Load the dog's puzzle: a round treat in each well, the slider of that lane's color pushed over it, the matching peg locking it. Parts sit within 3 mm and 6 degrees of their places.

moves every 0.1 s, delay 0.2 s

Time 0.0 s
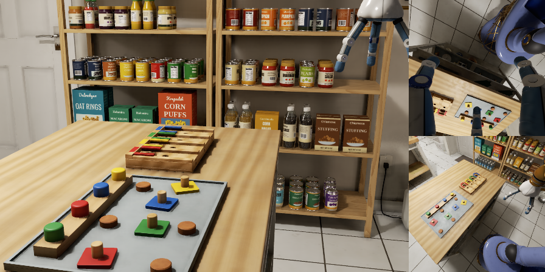C515 R590525487500600500475500403142t500418647i571541647m429541647e638501434

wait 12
Re503497500
Re505494500
Re506492500
R500501500e506492499
Re507491499
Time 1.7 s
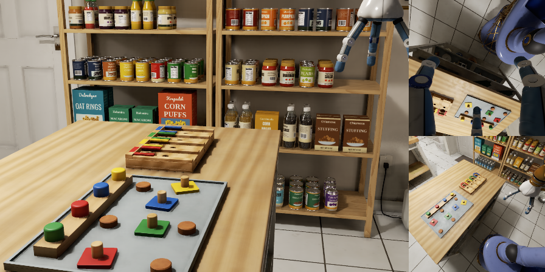C515 R590525487500600500475500403142t500418647i571541647m429541647e640499434

Re507489500
Re508487500
Re508486500
Re508485500
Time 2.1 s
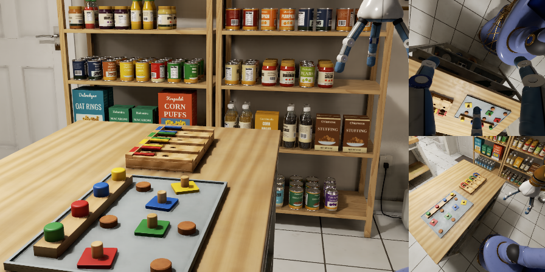C515 R590525487500600500475500403142t500418647i571541647m429541647e643494434

Re508484499
Re508483499
Re508482500
Re508481500
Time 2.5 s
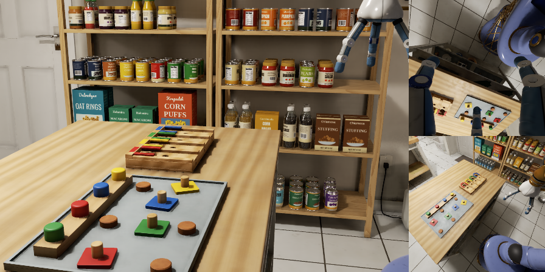C515 R590525487500600500475500403142t500418647i571541647m429541647e646487434

Re507481499
Re506481499
Re505481500
Re505481500
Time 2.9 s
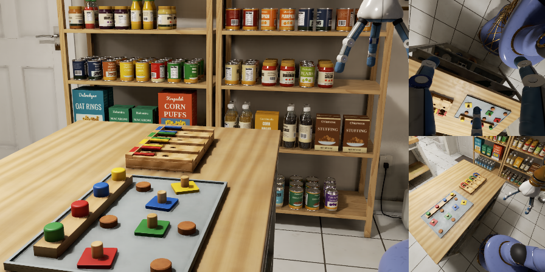C515 R590525487500600500475500403142t500418647i571541647m429541647e649479434

Re504481500
Re503481500
Re503481500
Re502480500
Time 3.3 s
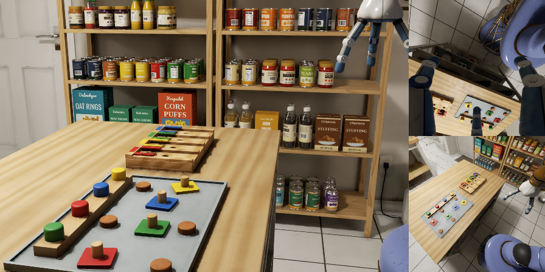C515 R590525487500600500475500403142t500418647i571541647m429541647e650470434

Re502479500
Re501479500
Re501479500
Re500479500
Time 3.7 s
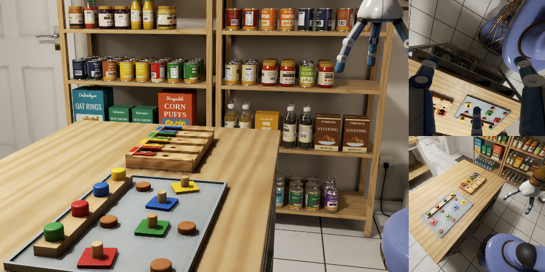C515 R590525487500600500475500403142t500418647i571541647m429541647e651462434

Re499479501
Re499479501
R500499500e498478501
Re497480501
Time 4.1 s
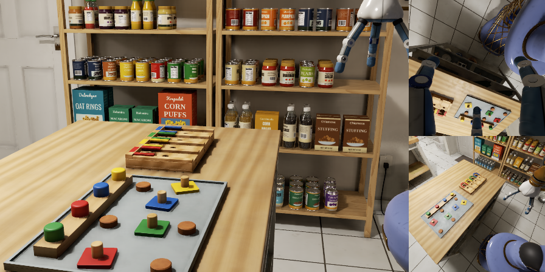C515 R590525487500600500475500403142t500418647i571541647m429541647e650452434

Re497484501
R500499500e498487500
Re498489500
Re498491500
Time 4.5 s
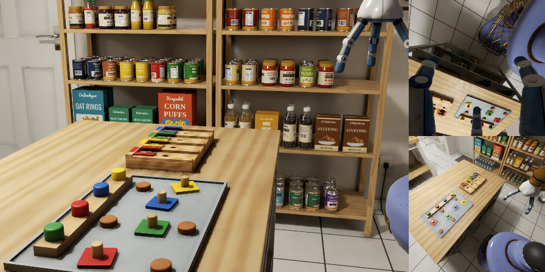C515 R590525487500600500475500403142t500418647i571541647m429541647e649445434

hold
R500499500e499495501
Re500495501
hold
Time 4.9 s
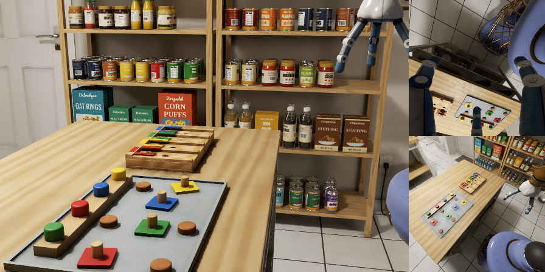C515 R590525487500600500475500403142t500418647i571541647m429541647e648442434

hold
hold
B502499500
B508494502
B517487504
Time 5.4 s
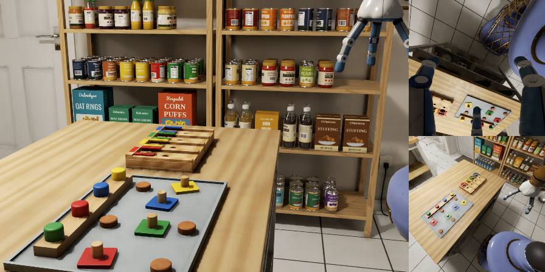C515 R590525487500600500475500403142t500418647i571541647m429541647e648441435

B527479505
B534474506
B540470507
B544467508
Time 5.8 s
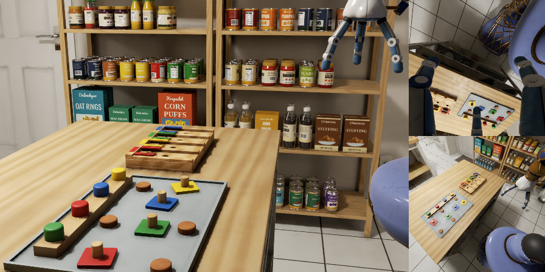C515 R581525497500600500476500403142t500418647i571541647m429541647e639441445

B546465509
B545465509
B542468508
B537472507
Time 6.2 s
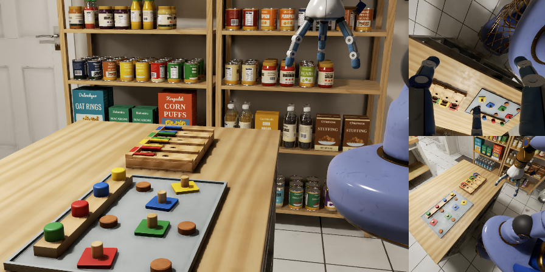C515 R564525515500600500478500402142t500418647i571541647m429541647e624441464

B530478506
B521484504
B511491502
hold
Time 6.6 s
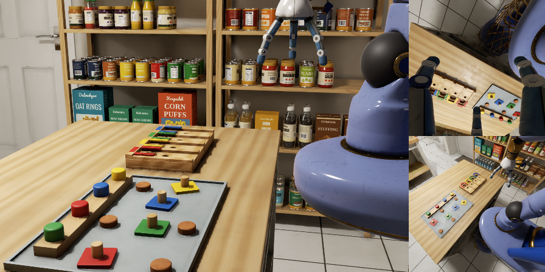C515 R552525526500600500480500402142t500418647i571541647m429541647e613441477

hold
hold
hold
hold
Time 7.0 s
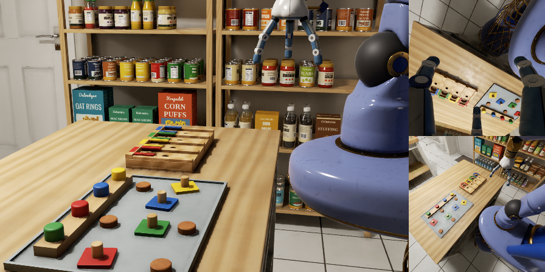C515 R551525527500600500480500402142t500418647i571541647m429541647e612441478

R499500499500501500500
R494503496500507500500t500506500i495497500m505497500
R487507492500515500500t500512500i490494500m510494500
R479511487500524500500t500511500i490494500m510494500
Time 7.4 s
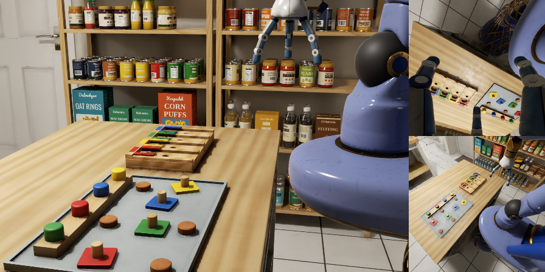C515 R550525526500600500476500403142t500420647i570540647m431540647e611441477

R473513484500531500500t500509499i491495499m509495499
R471515483500535500500t500506500i491495500m509495500
R470515482500536501500t500505500i490495500m510495500
R469515481500536501500t500506500i490494500m510494500
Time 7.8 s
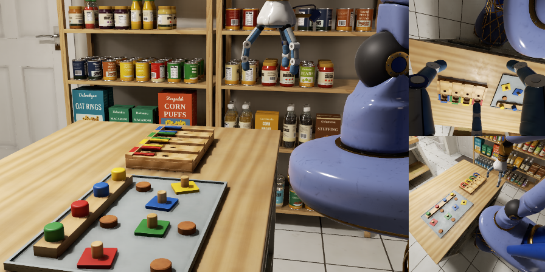C515 R539531520501600500438501422115t500433647i556532647m444532647e599438475

R469515481500537501500t500507500i490494500m510494500
R469515481500537501500t500508500i490494500m510494500
R469515481499536501500t500508500i490494499m510494499
R469515481499536501500t500508500i490494495m510494495
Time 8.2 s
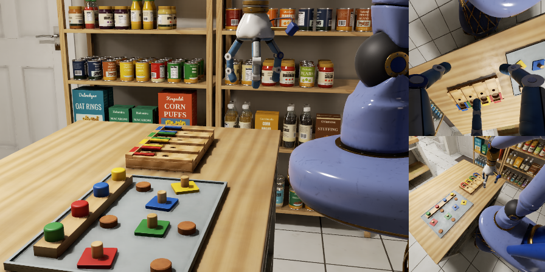C515 R526538512501600501406501466091t500441647i544525647m456526647e587437473

R469515481500536501500t500508500i490494490m510494490
R469514481500536501500t500508500i489494487m511494487
R469514482500536501500t500511495i496498494m504498494
R469515482500536501500t500512491i496498495m504498495
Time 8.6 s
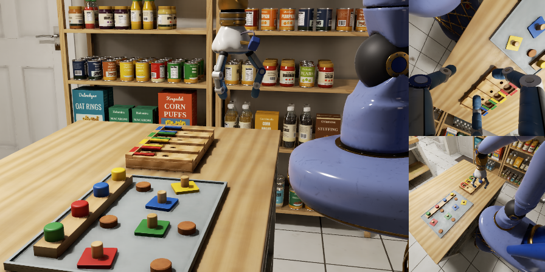C515 R513544504501600500402501519063t500452647i531517637m470517637e573438471

R470516481500536501500t500512489
R470516480500536501500t500510493i497499498m503498498
R469515480500536501500t500509499i491495495m509495495e470511484
R469515480500536501500t500498500i501500500m499500500
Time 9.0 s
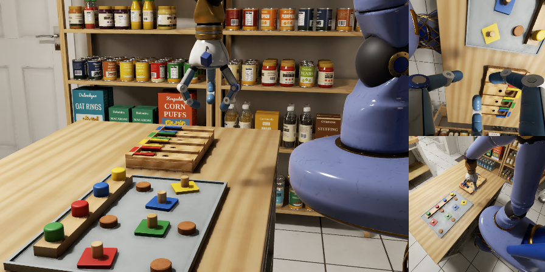C515 R500551497501600500426501567047t500467636i527516633m473515633e559442467

R469514481500536501500t500499497i502501501m498501501
R470514482500537501500t500498497
R471515482500537501500t500501497
R472517482500536501500
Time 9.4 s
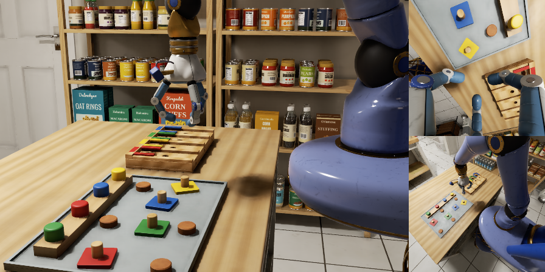C515 R488558488502600500472500596045t500468634i526515632m474515632e546448459

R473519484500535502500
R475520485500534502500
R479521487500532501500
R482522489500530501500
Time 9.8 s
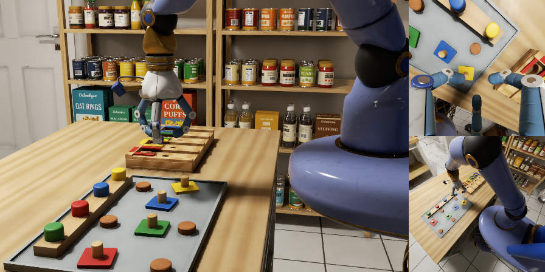C515 R477566481501600500524500597045t500469632i526515633m474515633e536457451

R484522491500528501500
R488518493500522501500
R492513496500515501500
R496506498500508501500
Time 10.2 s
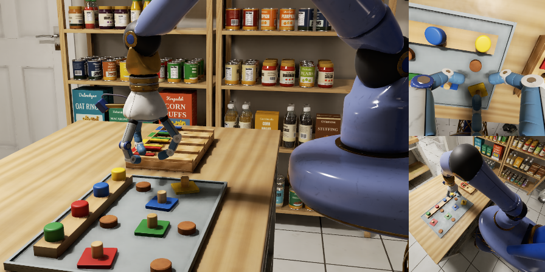C515 R470575477501600500561500580045t500469632i526515633m474515633e528465446

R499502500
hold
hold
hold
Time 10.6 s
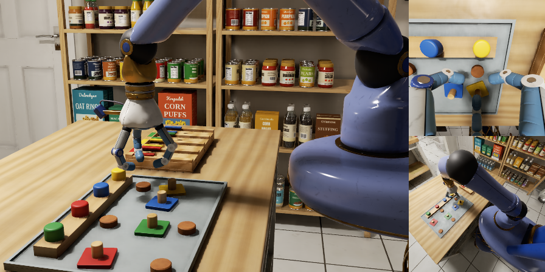C515 R469577476500600500566500575045t500469632i526515633m474515633e527467445

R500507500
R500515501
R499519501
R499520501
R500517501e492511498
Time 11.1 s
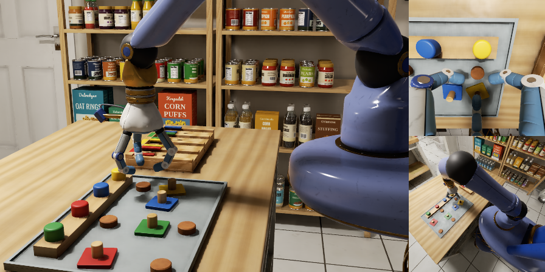C515 R469581477500600500566500575045t500469632i526515633m474515633e524470445

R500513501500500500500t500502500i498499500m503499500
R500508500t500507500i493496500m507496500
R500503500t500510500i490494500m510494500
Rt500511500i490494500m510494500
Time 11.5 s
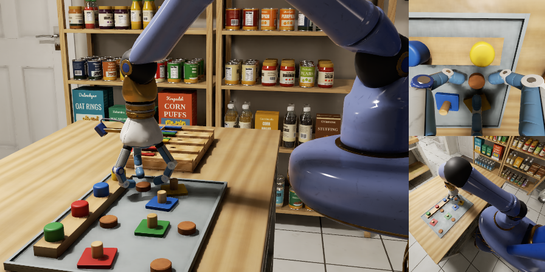C515 R469588477501600500566500575043t500470632i526515633m475515633e522474445

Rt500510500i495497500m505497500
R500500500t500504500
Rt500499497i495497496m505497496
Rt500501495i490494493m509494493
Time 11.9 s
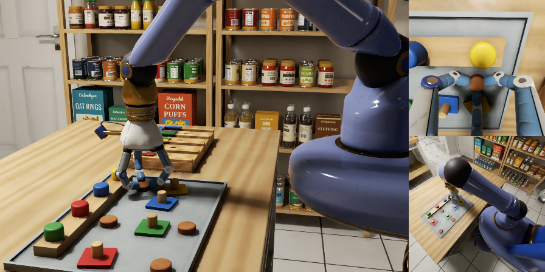C515 R469588477500600500566500575025t500480634i518511634m483511634e522473445

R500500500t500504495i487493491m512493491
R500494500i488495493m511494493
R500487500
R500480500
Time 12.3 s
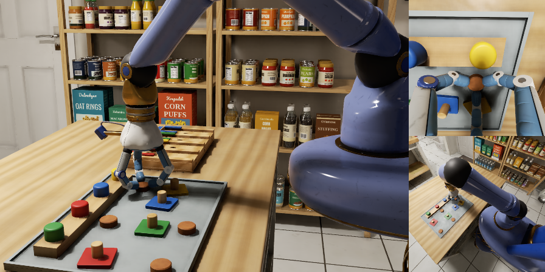C515 R469588477500600500566500575025t500478632i518509632m483509632e522473445

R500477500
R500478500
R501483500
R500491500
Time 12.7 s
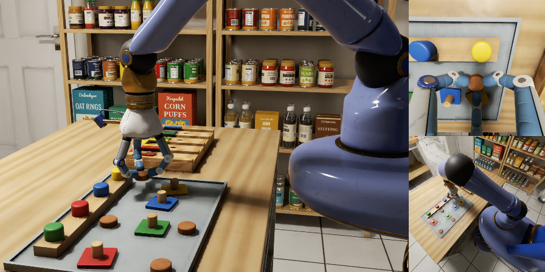C515 R469580477500600500566500575025t500478632i518509632m483509632e526468445

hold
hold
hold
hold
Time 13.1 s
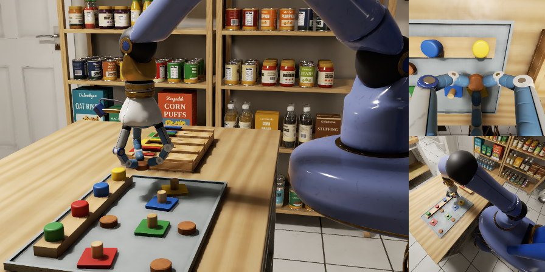C515 R469577477500600500566500575025t500478632i518509632m483509632e527467445

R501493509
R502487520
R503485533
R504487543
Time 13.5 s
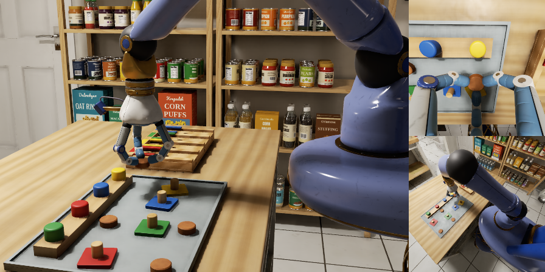C515 R469574481500600500566500575025t500478632i518509632m483509632e527466447

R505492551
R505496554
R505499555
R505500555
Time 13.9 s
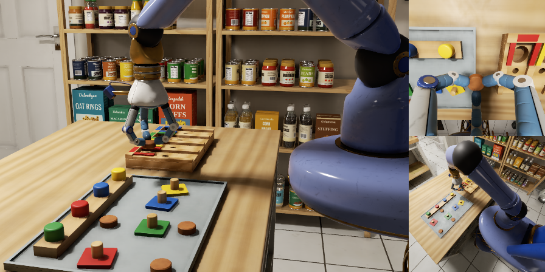C515 R471570501500600500566500575025t500477632i518509632m483509632e525466458

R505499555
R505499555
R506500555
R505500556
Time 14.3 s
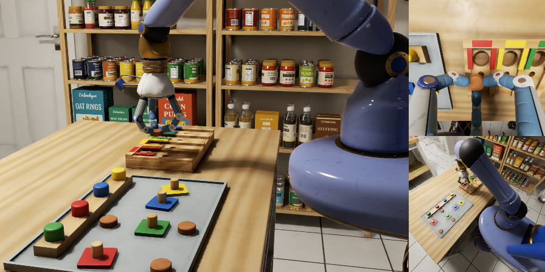C515 R473570525501600499566500575025t500477632i518509632m483509632e521470472

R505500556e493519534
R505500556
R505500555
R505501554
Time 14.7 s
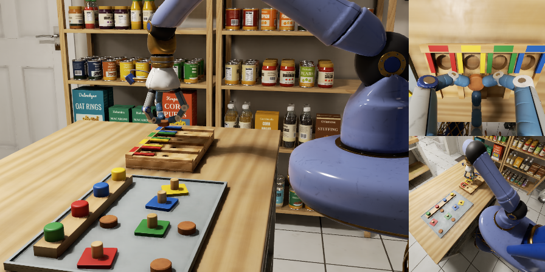C515 R475570549501600499566500575025t500477632i517509632m483509632e518478488

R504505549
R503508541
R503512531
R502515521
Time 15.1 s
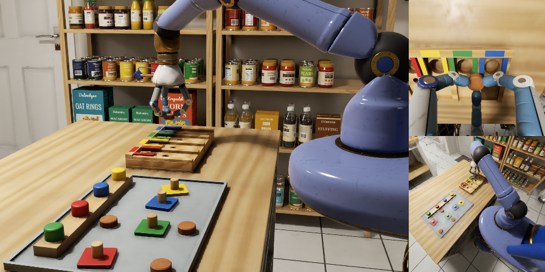C515 R477572570501600499566500575025t500477632i517509632m483509632e519489505

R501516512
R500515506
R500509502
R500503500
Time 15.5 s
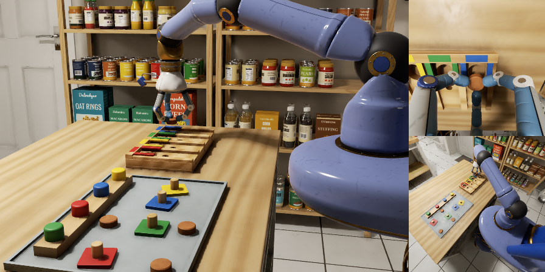C515 R477578577501600500566500575025t500477632i517509632m483509632e520495511

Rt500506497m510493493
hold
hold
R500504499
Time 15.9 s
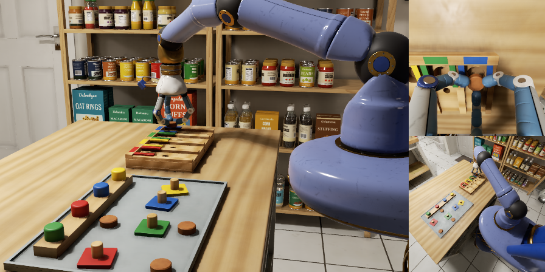C515 R477579577500600500566500575025t500477632i517509632m483509632e520496510

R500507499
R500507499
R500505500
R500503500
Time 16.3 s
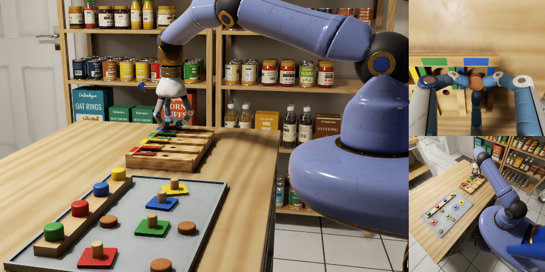C515 R477582576500600500566500575025t500477632i517509632m483509632e519496510

Rt500505498i492495495m508495495
Rt500502499i497498498m503498498
Rt500499500i500501500m499500500
Rt500499500i501501500m499501500
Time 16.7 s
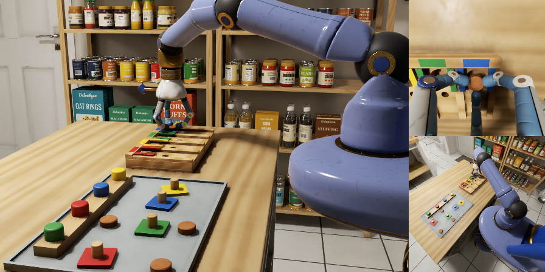C515 R477582576500600500566500575025t500477632i517509632m483508632e519497511

Rt500498500i502502500m498501500
Rt500495500i506504500m494504500
Rt500492500i509505500m491506500
Rt500494500
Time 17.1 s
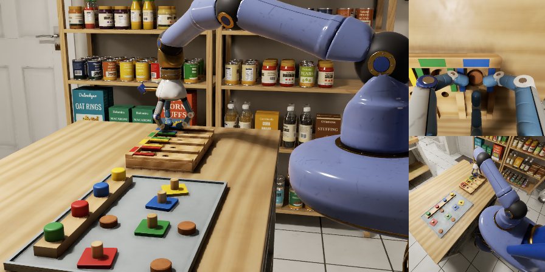C515 R477582576500600500566500575030t500475632i520511632m481510632e519497511

Rt500497500
Rm498502500
Ri501501500
Ri500501500
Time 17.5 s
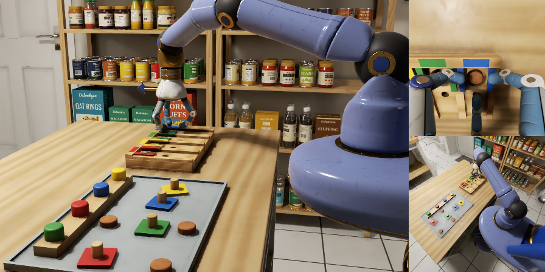C515 R477582576500600500566500575046t500469632i527515633m473515632e519497511

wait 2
R500488500
R501477497
R502471485
R503472470
R505480456
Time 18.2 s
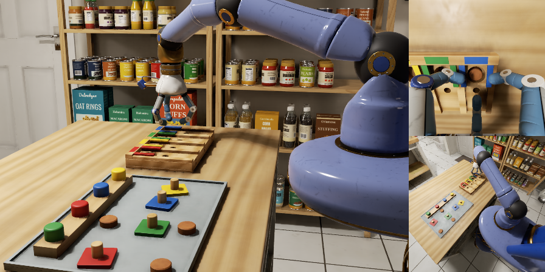C515 R478576575500600500566500575046t500469632i527516633m473515632e520491507

R506489447
R506496444e501470455
R506499443e503475456
R506500443
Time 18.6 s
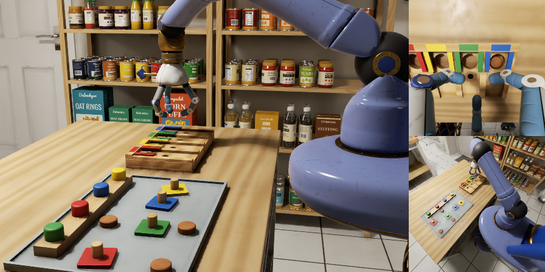C515 R480569556499600500566500575046t500469632i527516633m473515632e520475489

R506500444
R506500444
R506500443
R506500443
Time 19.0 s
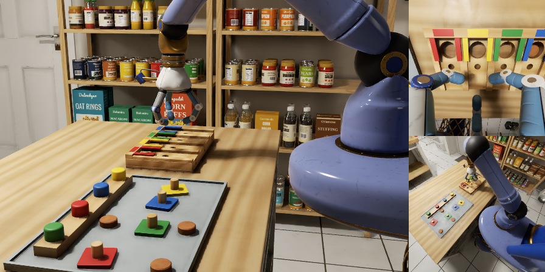C515 R482569532500600500566500575046t500469632i527516633m473515632e525465473

R506499444
R506499444
R506499444
R506500444
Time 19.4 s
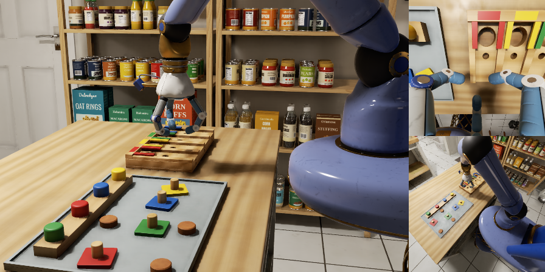C515 R485569508500600500566500575046t500469632i527516633m473515632e532458459

R506500445
R506500445
R506500444e517496473
R506499444
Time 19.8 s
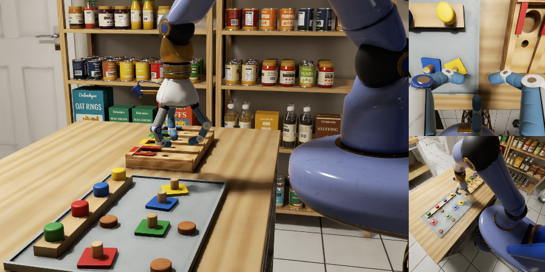C515 R488569484500600500566500575046t500469632i527516633m473515632e541454448

R506499444
R506500444
R506501445
R506504448
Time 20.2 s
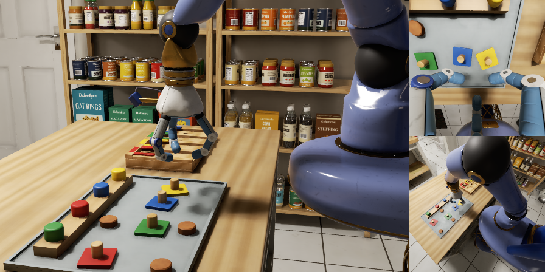C515 R491568459500600500566500575046t500469632i527516633m473515632e549453437

R505508453
R504511462
R503513470
R503515479
